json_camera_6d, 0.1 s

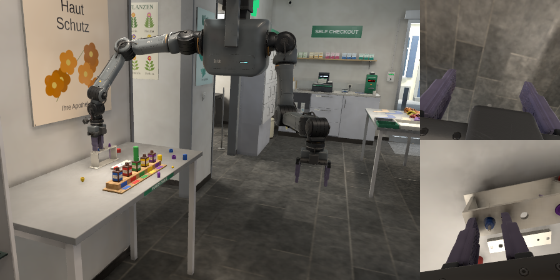R -595 40 1802, -3 97 24, 35 -21 91, 33. L 385 155 1292, -3 97 24, -96 -10 27, 94. Base. Camera 1473, 3 -97 -24
{"right": {"position": [-0.595, 0.040, 1.802], "rotation": [-0.934, -0.117, 0.337, 0.355, -0.215, 0.910], "gripper": 0.033}, "left": {"position": [0.385, 0.155, 1.292], "rotation": [-0.287, 0.221, -0.932, -0.957, -0.099, 0.271], "gripper": 0.094}, "base": [0.000, 0.000, 0.000]}

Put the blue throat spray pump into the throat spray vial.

{"right": {"position": [-0.596, 0.042, 1.801], "rotation": [-0.934, -0.117, 0.336, 0.354, -0.213, 0.911], "gripper": 0.033}, "left": {"position": [0.385, 0.155, 1.292], "rotation": [-0.287, 0.221, -0.932, -0.957, -0.099, 0.271], "gripper": 0.094}, "base": [0.000, 0.000, 0.000]}
